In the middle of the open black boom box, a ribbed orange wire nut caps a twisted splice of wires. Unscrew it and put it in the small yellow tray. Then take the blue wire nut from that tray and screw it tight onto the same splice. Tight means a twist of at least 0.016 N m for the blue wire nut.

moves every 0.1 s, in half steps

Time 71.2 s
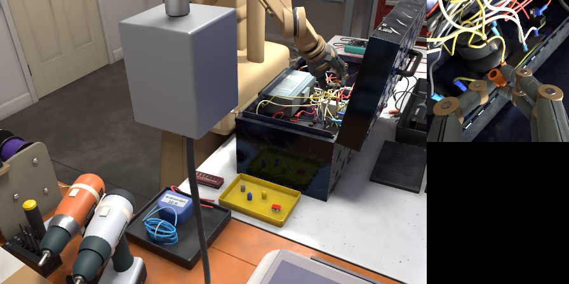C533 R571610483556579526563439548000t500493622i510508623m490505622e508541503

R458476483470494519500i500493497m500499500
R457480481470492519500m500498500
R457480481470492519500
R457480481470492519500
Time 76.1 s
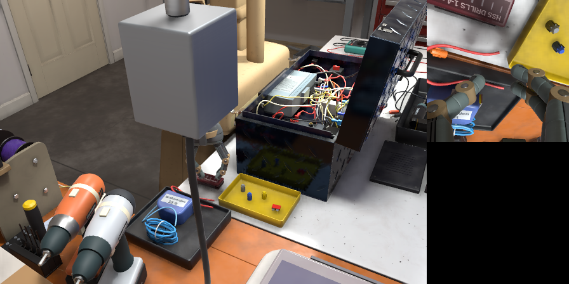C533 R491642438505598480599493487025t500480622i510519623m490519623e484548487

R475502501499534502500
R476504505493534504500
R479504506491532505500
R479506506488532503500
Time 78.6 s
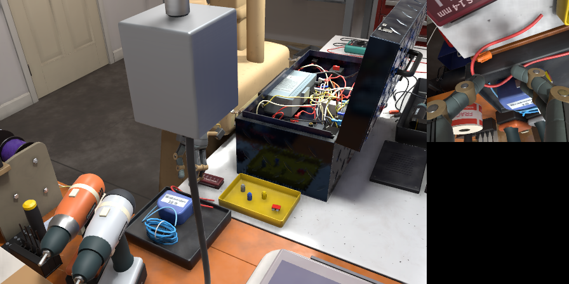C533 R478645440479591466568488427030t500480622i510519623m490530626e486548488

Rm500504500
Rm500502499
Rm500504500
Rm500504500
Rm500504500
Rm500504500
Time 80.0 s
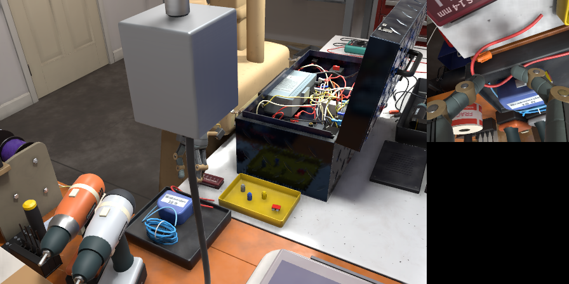C533 R478645440479591466568488427038t500480622i510519623m490545626e486548488

Rm500525493
R496500495
R494502487m500524491
R496502485m500518491
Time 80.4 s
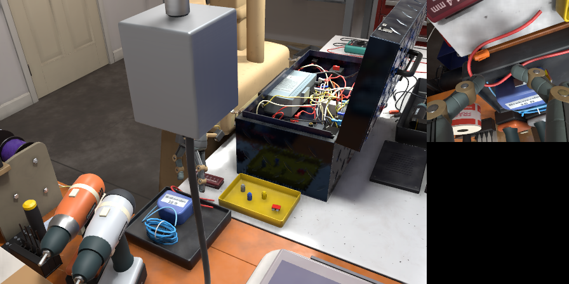C533 R478645438479592466568489427050t500480622i510519623m490569619e486549487

R496502485m500514493
R497500490m500510494
Rm500508495
Rm500508494
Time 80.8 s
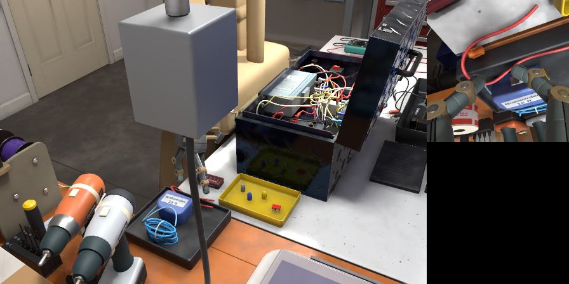C533 R478645437479592466568488427057t500480622i510519623m490582611e486550487

hold
hold
hold
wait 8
R498508501
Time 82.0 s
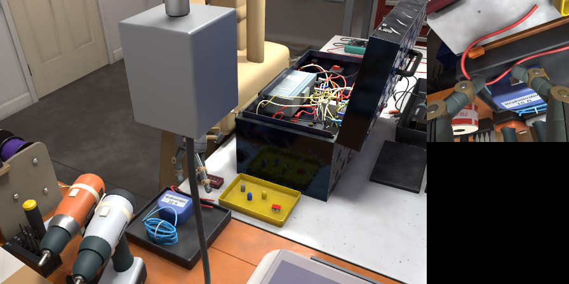C533 R478646437479591466568488427059t500480622i510519623m490587608e486550487

R498514501
R498514501
R498514501
R498516501
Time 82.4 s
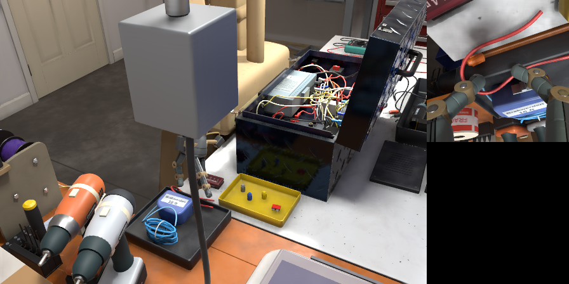C533 R478649437479591466568488427059t500480622i510519623m490587608e486552485

R498516501
R497514503
R493510504
R490506507
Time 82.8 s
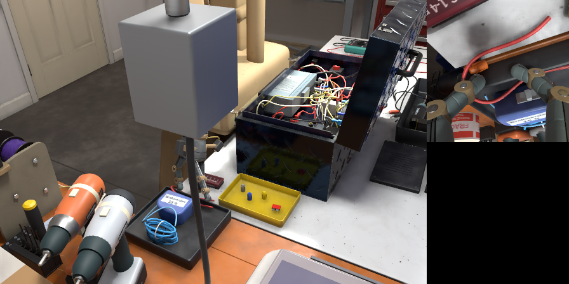C533 R477652437479591466568488427059t500480622i510519623m490587608e486554484

R486502508
R486502508
R486502510
R484500511
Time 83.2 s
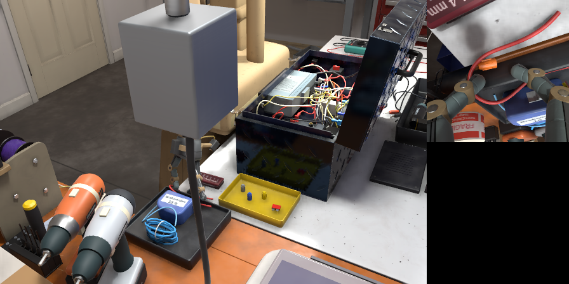C533 R474652439479591466568488428059t500480622i510519623m490587608e484554484

R486500508
R491500505
hold
hold
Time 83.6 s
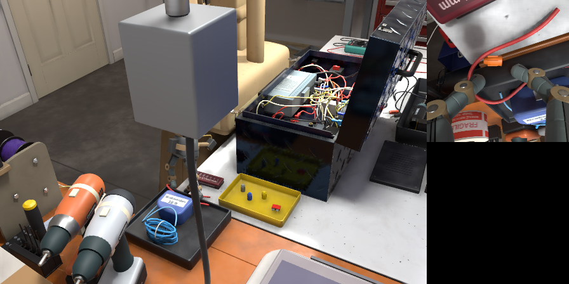C533 R473652440479591466568488428059t500480622i510519623m490587608e483553485

R497504503
R495506505
R494508508
R493508506
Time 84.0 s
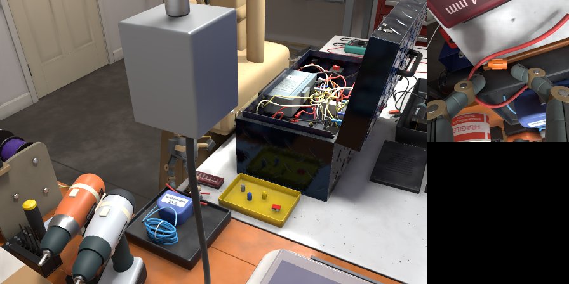C533 R472653441479591466568488428059t500480622i510519623m490587608e482554484

R499506502
R503504497
R503506497
R502508499
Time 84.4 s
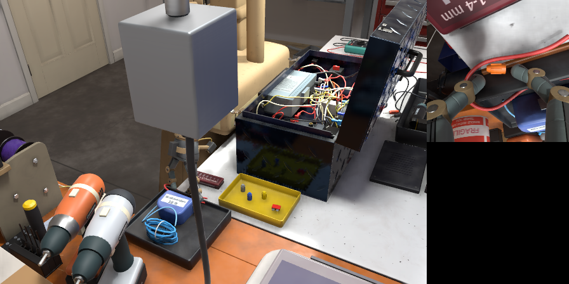C533 R473655440479592466568489427059t500480622i510519623m490587608e483555484

R500508500
R499508498
hold
R498502501
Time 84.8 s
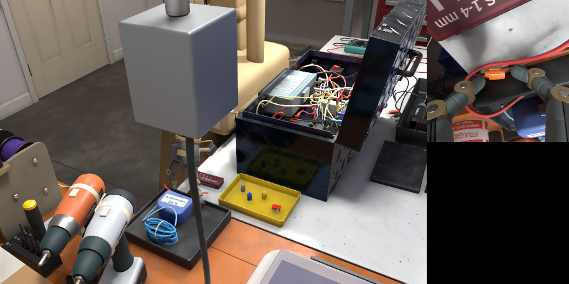C533 R473656440479591466568488427059t500480622i510519623m490587608e483556483

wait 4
R498502501
hold
hold
hold
Rt500501499i500499500
Rt500501501
